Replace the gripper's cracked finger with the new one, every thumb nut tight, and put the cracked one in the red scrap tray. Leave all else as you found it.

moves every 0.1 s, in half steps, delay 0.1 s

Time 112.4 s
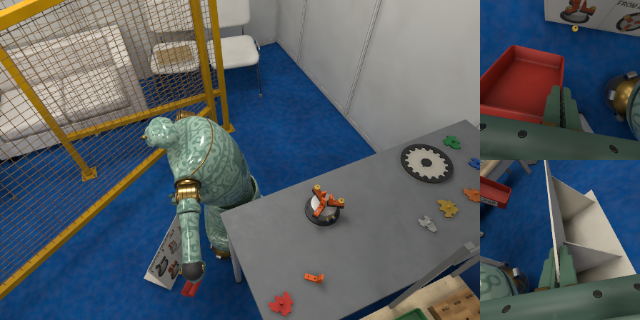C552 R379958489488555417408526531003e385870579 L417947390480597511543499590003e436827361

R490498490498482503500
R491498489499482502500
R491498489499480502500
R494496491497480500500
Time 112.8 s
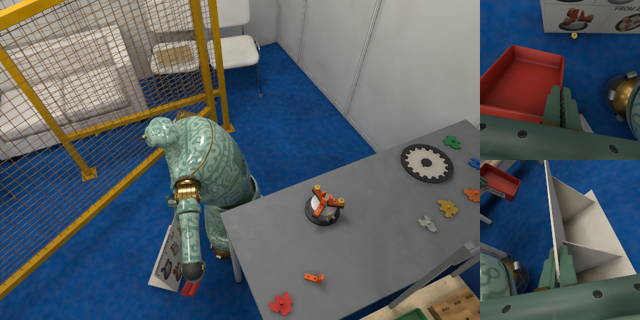C552 R377958487499555416405525517003e375867573 L417947390480597511543499590003e436827361

R491496489499480502500
R494498488499482502500
R495498489497482500500
R496498492497486500500
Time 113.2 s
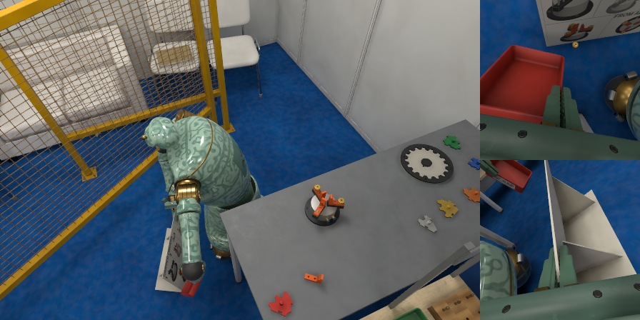C552 R375958485512555417403526503003e367863565 L417947390480597511543499590003e436827361

R496496492499488502500
R498496496497492500500
R500498497497496500500
Re502502501
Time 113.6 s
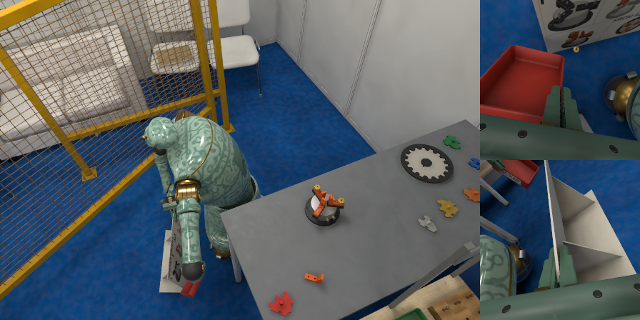C552 R375958483518555419403525495003e364862559 L417947390480597511543499590003e436827361

hold
hold
R488492499e498496503
R477486498e494492505
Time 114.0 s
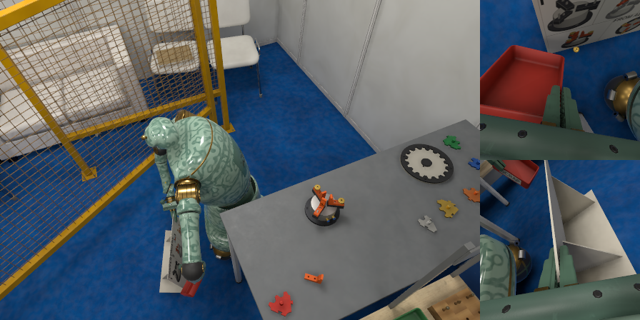C552 R374958483518555419403525495003e364862559 L417947390480597511543499590003e436827361

R474484508e492490511
R481488523496500499500e493492520
R484490543497500498500e492488529
R484490553e491486533
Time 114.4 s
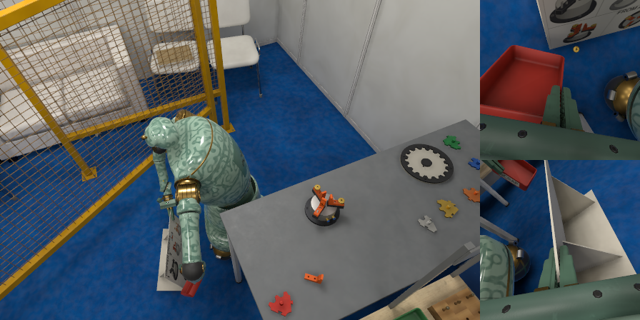C552 R370956486519555419404526495003e362860561 L417947390480597511543499590003e436827361

R485492561498500499500e492486539
R486494564500498497500e493486537
R485492565e496484536
R486492567497500498500e500486537
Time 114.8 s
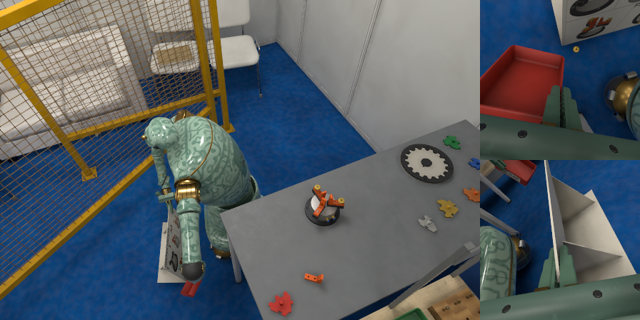C552 R367954499522556420404528494003e359856568 L417947390480597511543499590003e436827361

R487492565e504490542
R487494565500500497500e505490541
R487494559500500497500e504490532
R492498551497500493500e508498520
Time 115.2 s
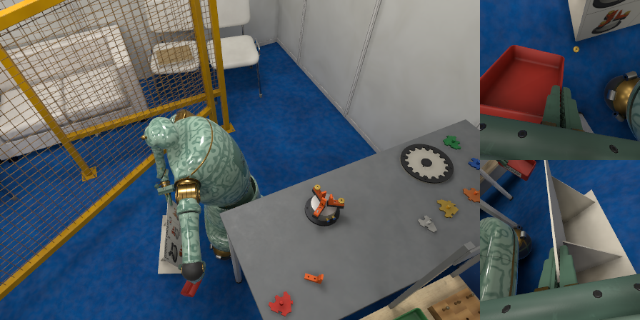C552 R364953513523556420405530494003e359853576 L417947390480597511543499590003e436827361

R503508534497500490500e512510504
R513516517499500487500e515518489
R518518503499502487500e517522483
R516516499498502489500e521522485
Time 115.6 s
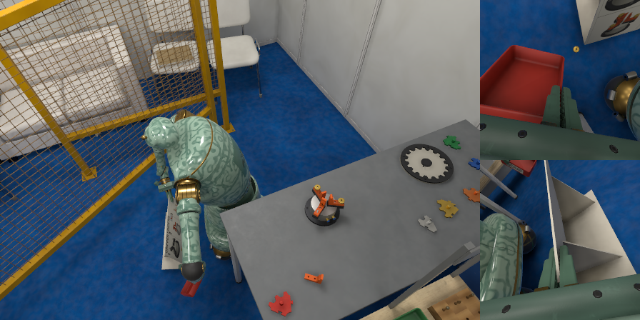C552 R365956519527554421408538494003e361855577 L417947390480597511543499590003e436827361

R510512497497500493500e519520491
R504510495498500496500e516516492
R502510494e514514491
R502508494e515514489
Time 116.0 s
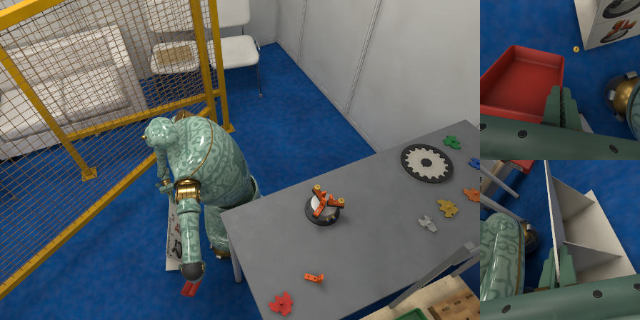C552 R366959519529554421409542494003e364859574 L417947390480597511543499590003e435827361

Re510508493
hold
hold
R509498501
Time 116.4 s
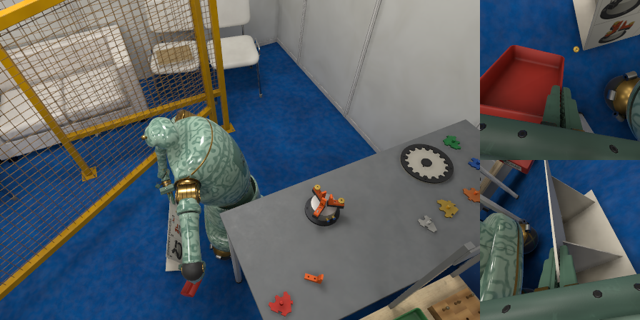C552 R366960518529554421409542495003e365861573 L417947390480597511543499590003e436827361

R514500501
R517500500497500498500
R514500501
R509502501
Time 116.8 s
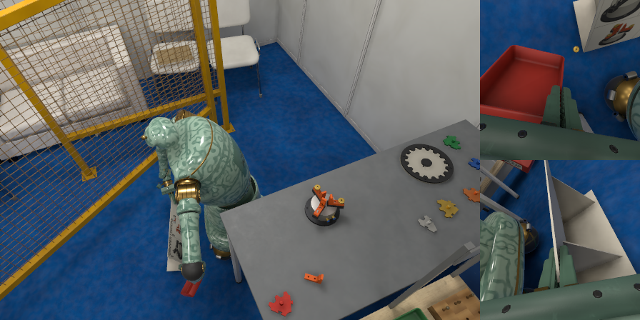C552 R369961518529553421409542495003e366861573 L417947390480597511543499590003e436827361

R504502501
hold
hold
R500498500
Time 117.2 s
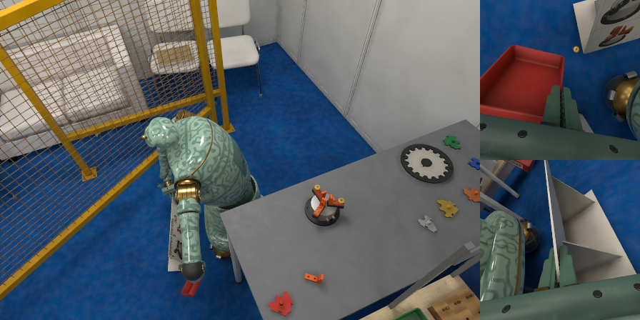C552 R370962518530553420410542494003e367862573 L417947390480597511543499590003e436827361

hold
hold
R500492500 L502504501497504498500
R500486500 L502510504495508496500
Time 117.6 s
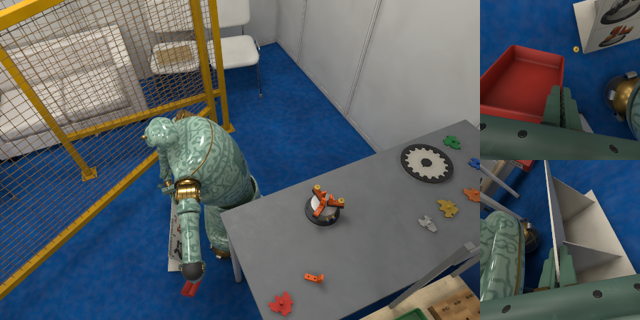C552 R370962518530553420410542494003e367862572 L417947390480597511543499590003e436827361

R501484498 L501516508494514495500
R501486496 L505520511492518494500
R502490494 L505526511490520493500
R501494491 L506528512489522492500
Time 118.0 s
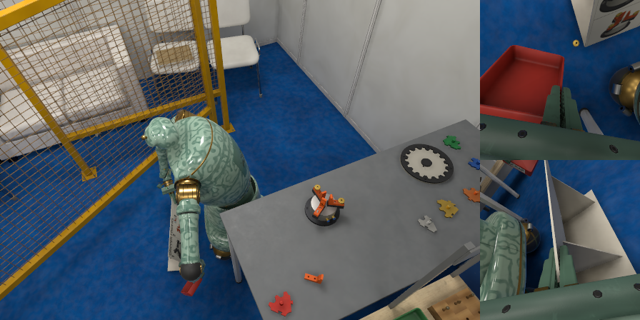C552 R369960518529554421409542495003e365860574 L418951392485599508552501585003e433830362

R503496490 L505528514489524492500
R501496491 L505528514489524492500
R501496491 L505528514489524492500
R503496490 L503528512489524492500
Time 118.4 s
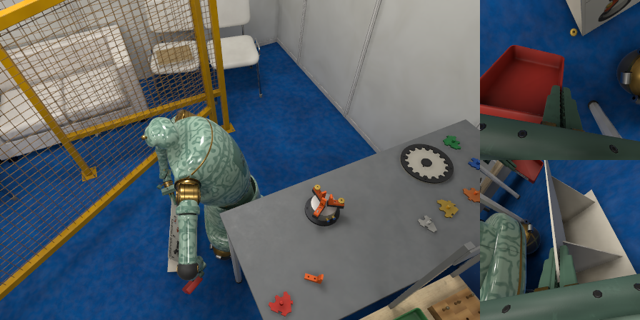C552 R370960516529554421409542495003e365860574 L419958395492600502566503575003e428837365

R503496490 L503528512489524492500
R501496491 L503528512489524492500e465532524
R502496494 L505526514489522492500e467532525
R502494497496500499500 L503528512489522492500e470534528
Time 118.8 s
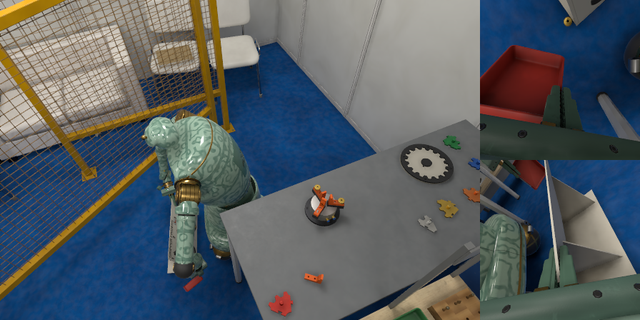C552 R370960514530553421409542495003e365860572 L419964397498600495578504563003e422844369

L505530514487524491500e474536528
L504530515487524491500
R500496500 L503532517487524491500
L503534517489522492500
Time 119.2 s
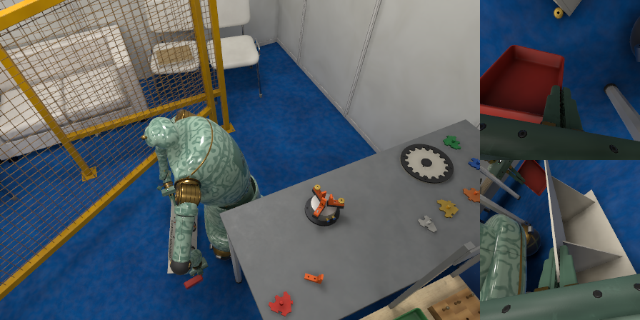C552 R370960514530553421409542495003e365860572 L420971400504599486588503548003e417851375

L501534518489520492500
L501532518489516492500
L500532520490512493500
L501530518491510496500
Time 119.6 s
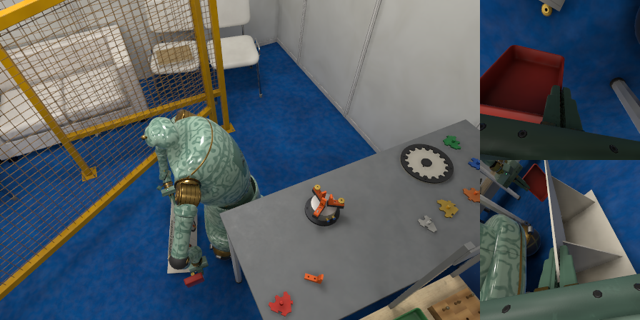C552 R370960514529553421409542495003e365860572 L420978403508597478593501536003e412859384

L499530519492508497500
L496528519492504497500
L496528519494502498500
L496528519494500498500
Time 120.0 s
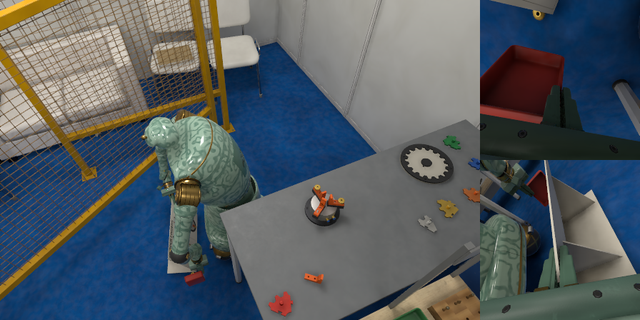C552 R370960514529553421409542495003e365860572 L419985407510596472595499532003e410866393

L496526519494500498500
L493526520493500500500
L496526519493500500500
L496526519494500498500
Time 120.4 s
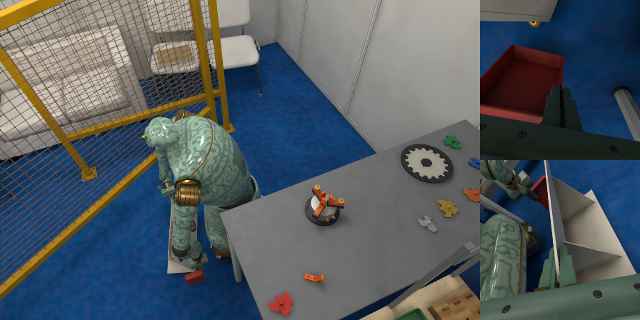C552 R370960514529553421409542495003e365860572 L418991410511594468595500531003e410871403

L495520516
L498514513497500500500
L497510510497500500500
L497508510
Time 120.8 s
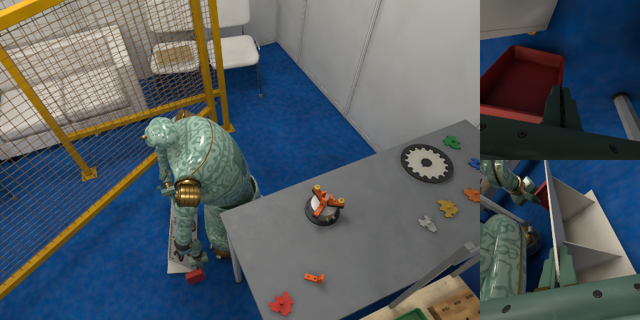C552 R370960514529553421409542495003e365860572 L418995413512593466595500531003e411875412

L497506510
L496506512
L497504510
L497504510
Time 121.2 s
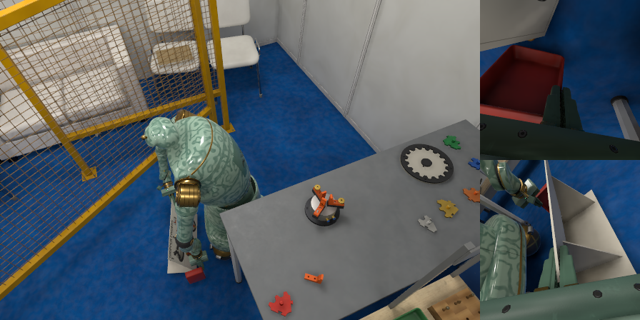C552 R370960514529553421409542495003e365860572 L417997416512593465595500531003e412876417

L498502506
hold
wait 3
L497498500
R503496500
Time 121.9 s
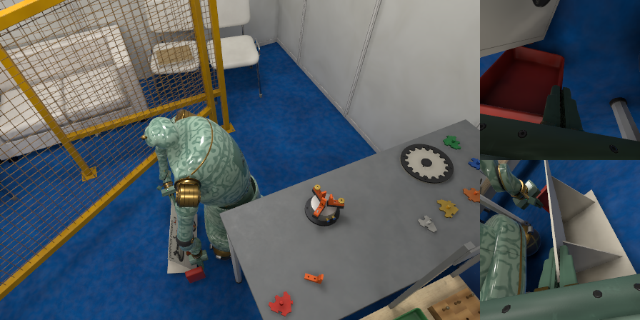C552 R370960514529553421409542495003e365860572 L416998417512593465595500531003e412877419

hold
L500500500
hold
R501496498
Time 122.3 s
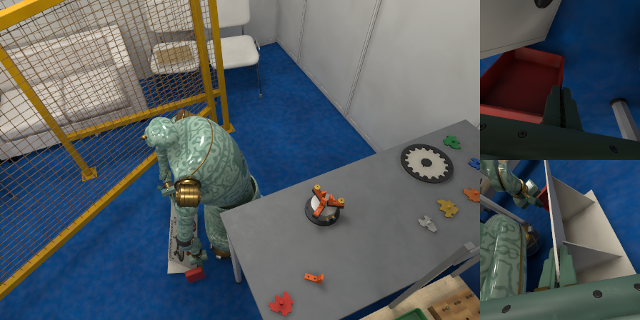C552 R370960514529553421409542495003e365860572 L416998417512593465595500531003e412877419

L499498494
L499498492
L498500489
L499502494
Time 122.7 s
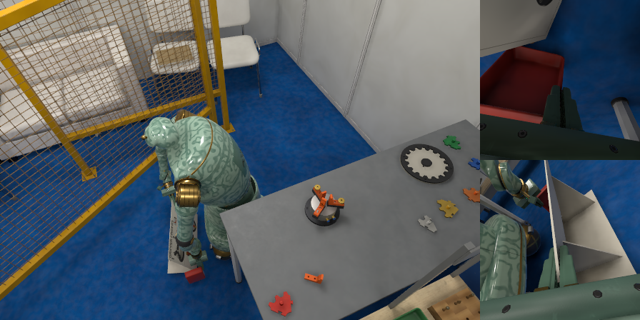C552 R370960514530553421409542495003e365860572 L416998416512593465595500531003e412877418

L500504497
L500504500
L500504500
L502504501
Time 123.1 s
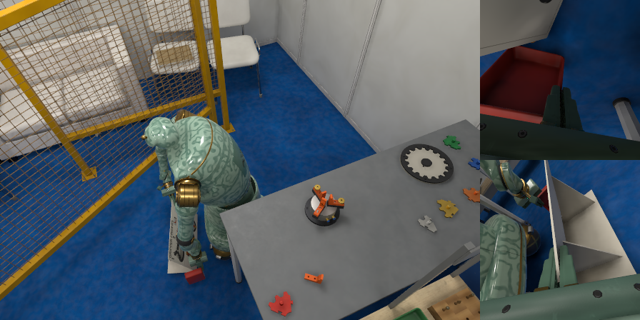C552 R370960514530553421409542495003e365860572 L416999415512593465595500531003e412877419

L502504501
L502504501
R500498500 L500498500
hold
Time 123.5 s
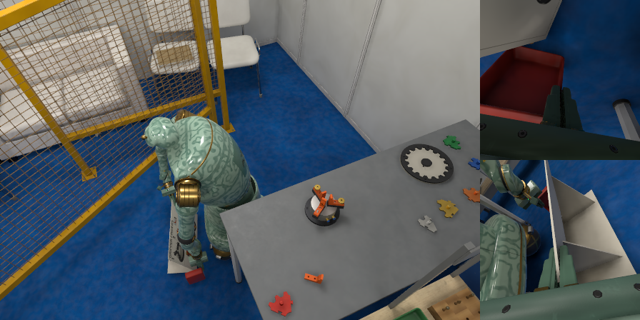C552 R370960514530553421409542494003e365860572 L416999415511593465595500531003e413878422

hold
hold
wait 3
L500500500
L500502500
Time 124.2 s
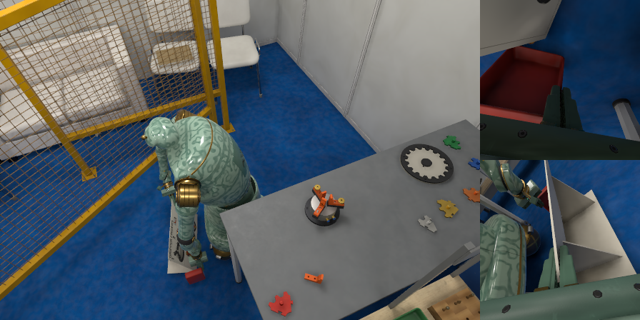C552 R370960514529553421409542495003e365861572 L416999415512593465595500531003e413877421

hold
hold
hold
R498496506
R497496510
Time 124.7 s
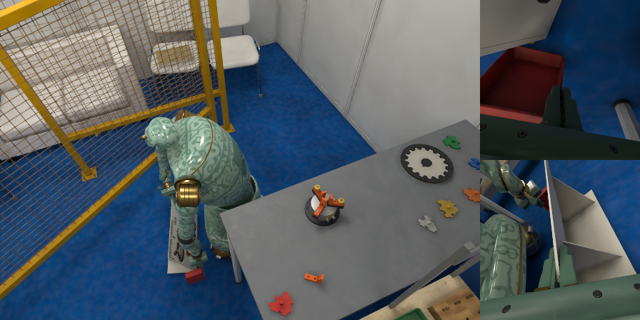C552 R370960514529553421409542495003e365861572 L416999415511593465595500531003e413878422

R496498509
R495500504
R496498495
R500498490
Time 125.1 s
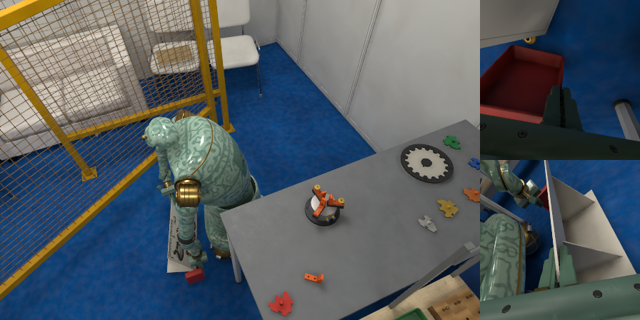C552 R369960516530553421410542494003e366861572 L416999415511593465595500531003e413878422

R502496487
R502494487
R502494487
R501496488
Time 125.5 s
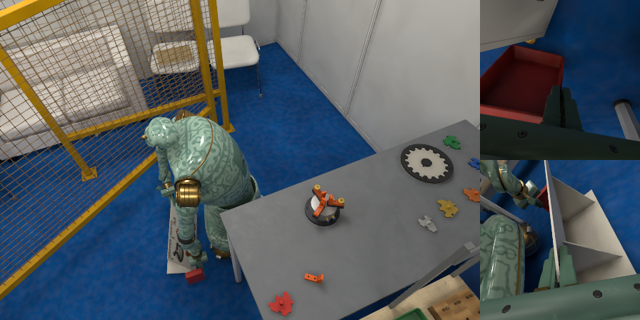C552 R369961514529553421409542495003e365861571 L416999415511593465595500531003e413878422

R503496490
R503496490
hold
hold
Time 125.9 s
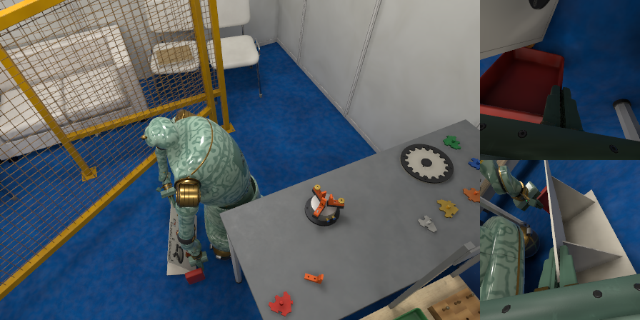C552 R369961511529553421409542495003e365861570 L416999415511593465595500531003e413878422

hold
R500492500
R500488500
R501490498
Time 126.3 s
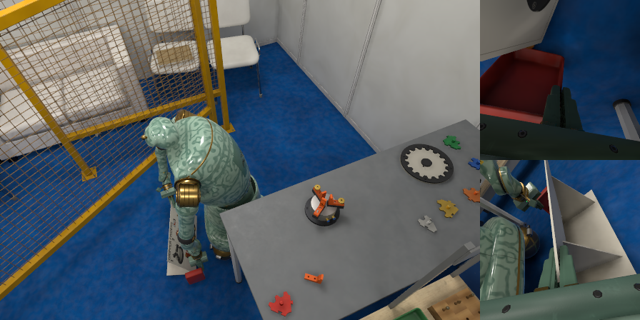C552 R369960511529553421409542495003e365861570 L416999415511593465595500531003e413878422

R504492495
R503494492
R502494494
R502492494
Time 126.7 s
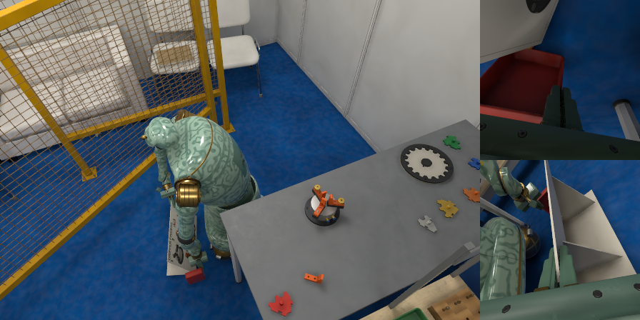C552 R369960510529554421409542495003e364860570 L416999415511593465595500531003e413878422

R504490495
R504488495
R504486495
R502484494
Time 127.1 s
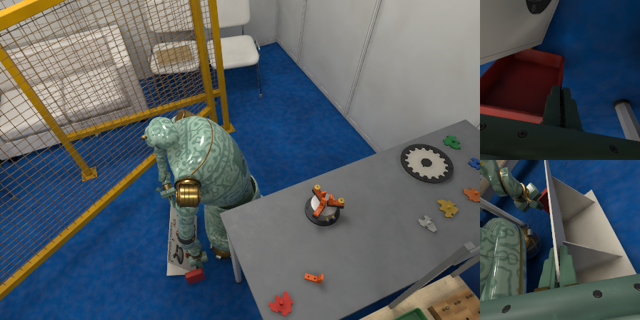C552 R369959510529554421409542495003e363859571 L416999415511593465595500531003e413878422

R503484492
R503486492
R505488494491500499500
R505492494
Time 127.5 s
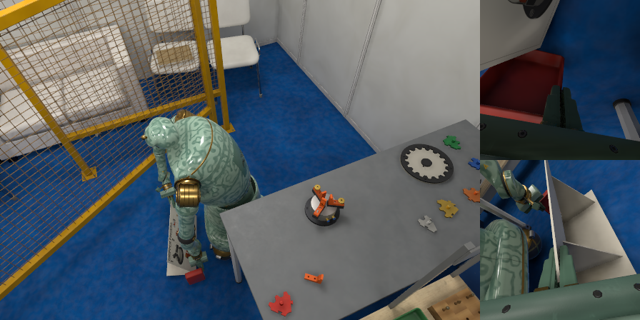C552 R370957509530554421409542495003e361857572 L416999415512593464595500532003e413878422

R506498492494500498500
R503502492496500499500
R505504494
R504506495496500499500
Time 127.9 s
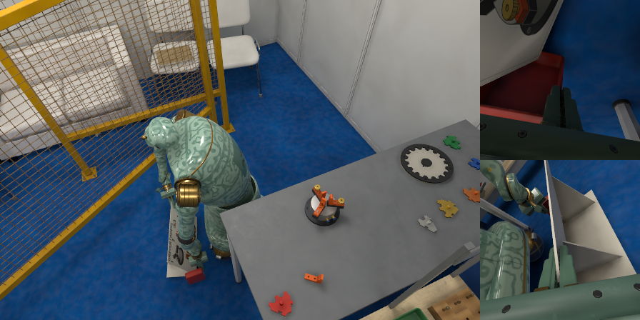C552 R370957507530551419410542493003e363859571 L416999415511593465595500531003e413878422

R504506495494500498500
R504506495
R504506495
R502502497497500500500
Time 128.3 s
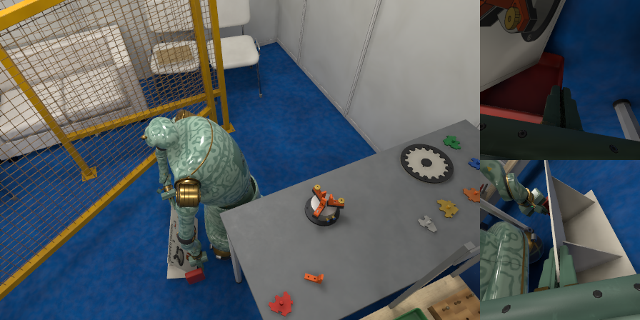C552 R371959506530550419410542493003e365862569 L416999415511593465595500531003e413878422

hold
hold
hold
R502488501496500499500
R500484503
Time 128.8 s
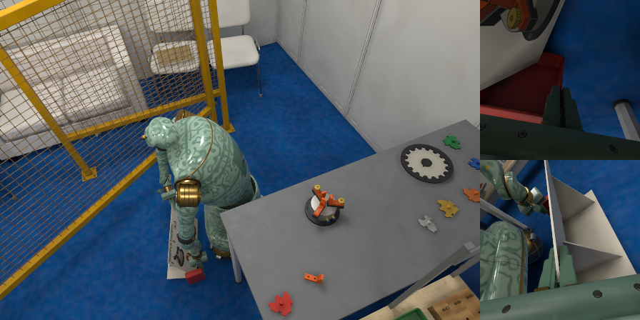C552 R371959506530550419410542493003e366862568 L416999415511593465595500531003e413878422

R496482509
R495484516498500499500
R492484521501500498500
R493486520500500500500
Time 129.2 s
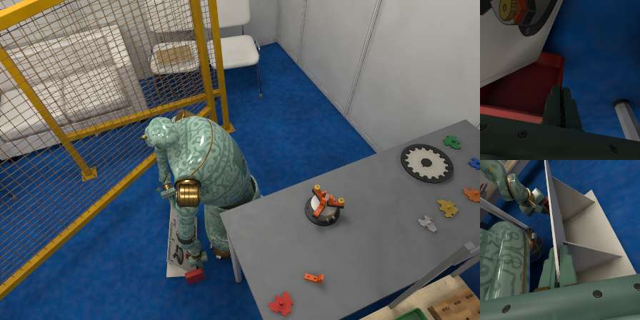C552 R370957509530551419410542493003e364860571 L416999415511593465595500531003e413878422

R494486515500500500500
R496488509
R498490503498500499500
hold
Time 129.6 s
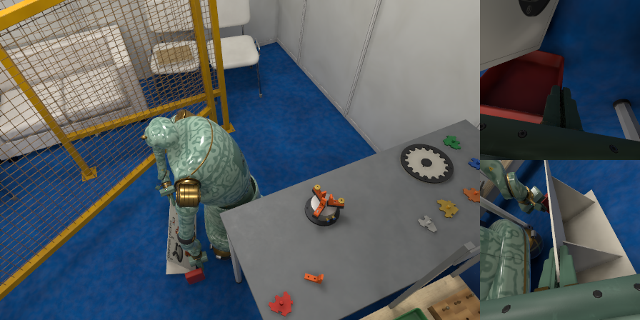C552 R369955511530552420410542494003e361856574 L416999415511593465595500531003e413878422

hold
hold
R500498507
R497502515
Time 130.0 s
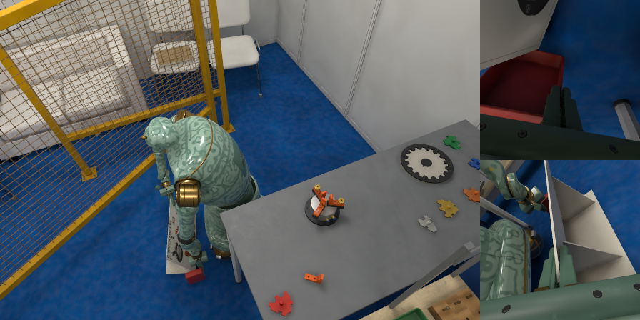C552 R369955511530553420409542494003e361856574 L416999415511593465595500531003e413878422

R495510516
R497516510
R499518504500500500500
R500518500
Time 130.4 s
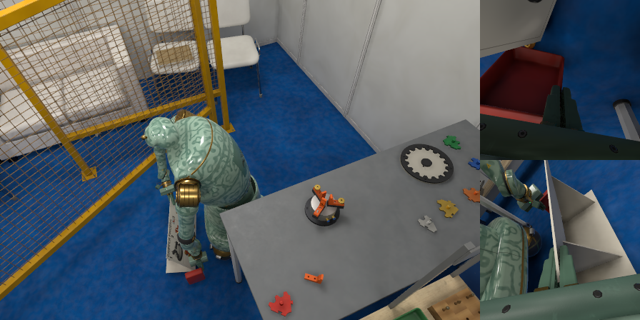C552 R368958514530553420410542494003e363858573 L416999415511593465595500531003e413878422

R501512498
R501504498
hold
R501496498
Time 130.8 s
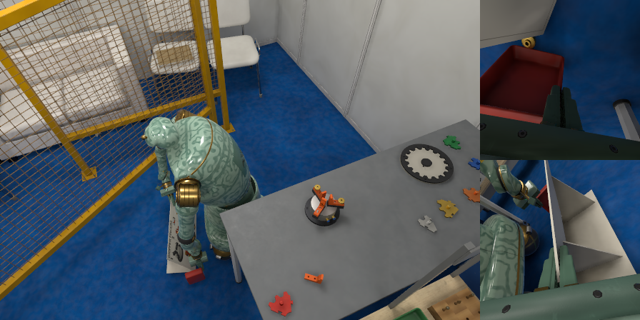C552 R368960514530554421409542495003e365861571 L416999415511593465595500531003e413878422

R503496500496500499500
hold
hold
R502496494
R504496488
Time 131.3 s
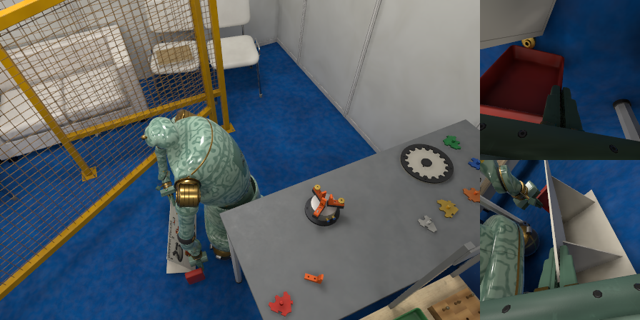C552 R368960514530553421409542495003e365861571 L416999415511593465595500531003e413878422

R506496485
R507496487
R504494491
R503494492
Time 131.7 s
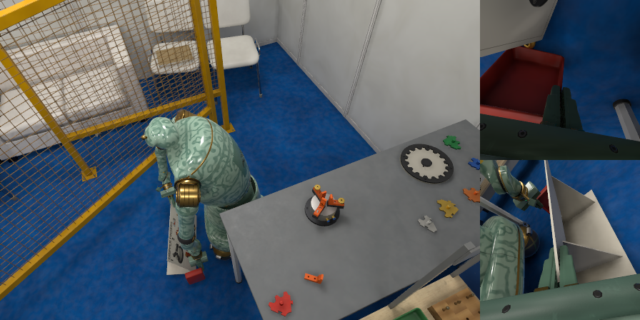C552 R369961512529554421409542495003e365861570 L416999415511593465595500531003e413878422

R503494492
R503494492
hold
hold
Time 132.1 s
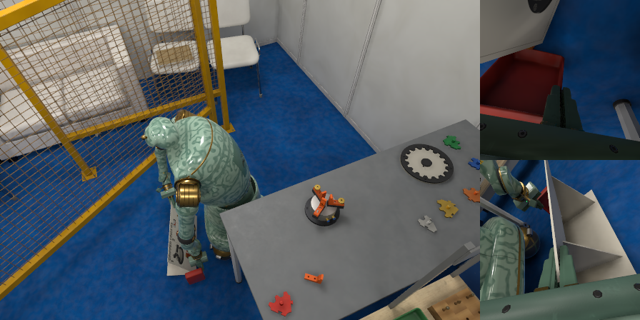C552 R369960510530554421409542495003e364861569 L416999415511593465595500531003e413878422

hold
R502492497
R504490495
R502488494
R504486495491502499500
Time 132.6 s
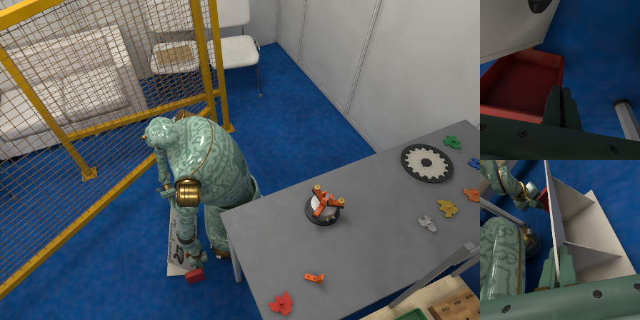C552 R369960510530554421409542495003e364860570 L416999415511593465595500531003e413878422

R504484495
R503484492
R501486491494500498500
R503488492
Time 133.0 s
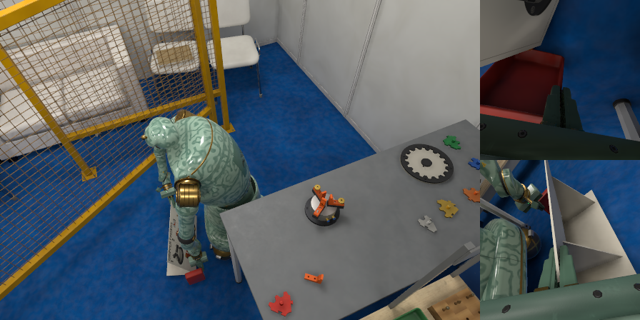C552 R369958509529554421409542495003e362859571 L416999415512593464595500532003e413878422

hold
hold
hold
hold
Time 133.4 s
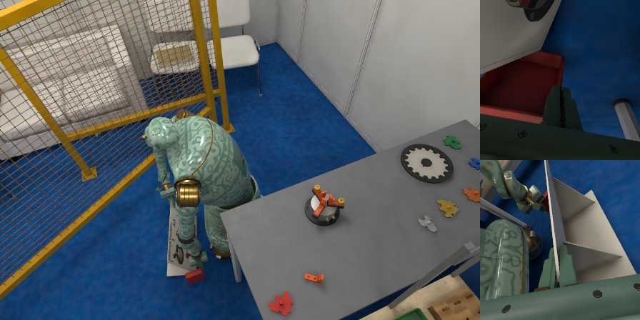C552 R370957509530553421410542494003e362858571 L416999415512593464595500532003e414878422

R501498498
R502500497497500500500
R504502495
R504504495496500499500
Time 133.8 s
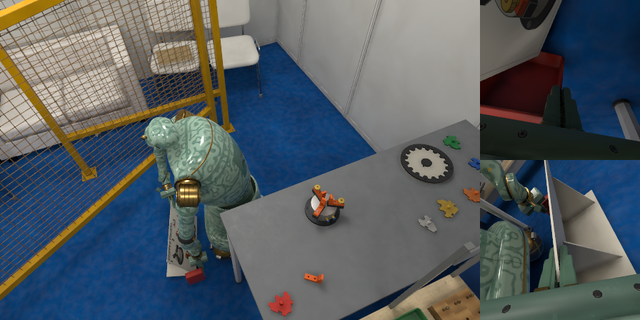C552 R370957508530552420410542494003e363859571 L416999415512593465595500532003e413878422

R504506495
R504506495496500499500
R502508497
R502508497497500500500
